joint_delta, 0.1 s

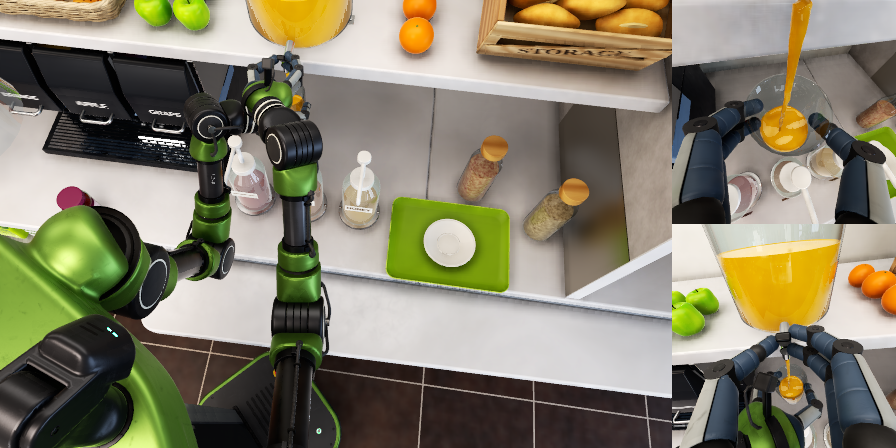R joints -53 52 89 35 -68 78, 532 434 662, 69 68 -26, 70 -71 0, 9, tips 0 -14 144, 12 13 146, -12 10 146. L joints 38 19 135 -128 99 -90, 553 453 503, 76 36 -55, 42 -91 0, 51, tips 0 36 145, 12 -31 146, -12 -33 146. Torso joints 775. Camera 233 -151 1402, 22 31 -92, 80 -60 -1

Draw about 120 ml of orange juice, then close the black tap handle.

R500500502501496502491t500514494i500487495m500490496 L500500501500501501485t500471492i500524492m500527492
